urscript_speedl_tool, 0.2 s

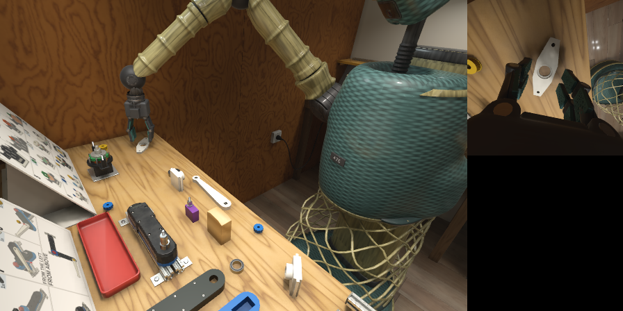R -355 438 910, 0 100 1, 100 0 8, 58. Base. Camera 485, 2 49 87, 100 -4 0

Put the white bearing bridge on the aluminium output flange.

speedl(in_tool([-0.003, -0.001, 0.066, 0.00, 0.00, 0.00]), a=5)
rq_move(123)
set_base([0.000, 0.000, 0.00])
